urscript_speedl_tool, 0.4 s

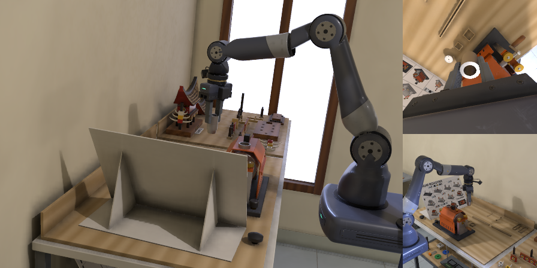R 75 393 1517, -1 100 0, 71 0 71, 34. Base. Camera 634, 3 28 96, 100 -9 0

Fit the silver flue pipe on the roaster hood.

speedl(in_tool([-0.190, -0.011, -0.042, 0.01, -0.01, -0.67]), a=5)
rq_move(198)
set_base([0.000, 0.000, 0.000])
